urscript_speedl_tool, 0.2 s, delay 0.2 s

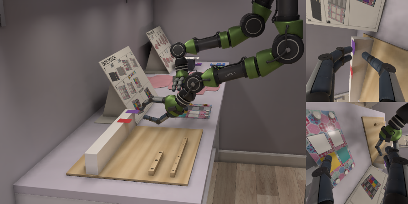R 113 486 1626, -10 60 -80, -33 -78 -54, 126, tips 0 -73 147, 12 74 147, -12 74 147. L -42 482 1438, -94 26 22, 26 96 -6, 23, tips 0 20 146, 12 -19 146, -12 -19 146. Base. Camera 562, -1 29 96, 100 3 0

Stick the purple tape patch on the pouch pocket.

speedl(in_tool([0.005, 0.041, 0.025, 0.00, 0.00, 0.00]), a=5) # right
rq_move(1) # right
set_thumb([0.000, -0.003, -0.006]) # right
set_index([0.000, 0.000, 0.000]) # right
set_middle([0.000, 0.000, 0.000]) # right
speedl(in_tool([-0.001, 0.001, 0.002, 0.00, 0.00, 0.00]), a=5) # left
rq_move(209) # left
set_thumb([0.000, 0.000, 0.000]) # left
set_index([0.000, 0.000, 0.000]) # left
set_middle([0.000, 0.000, 0.000]) # left
set_base([0.000, 0.000, 0.00])
